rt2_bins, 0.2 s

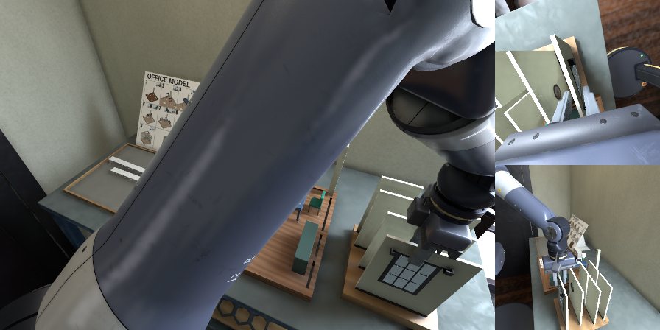R 425 -350 230, 0 0 -100, -100 5 0, 24. Base. Camera 62 -156 660, 71 28 -65, 37 -93 1

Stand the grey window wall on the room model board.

0 129 128 128 128 128 128 250 128 128 128
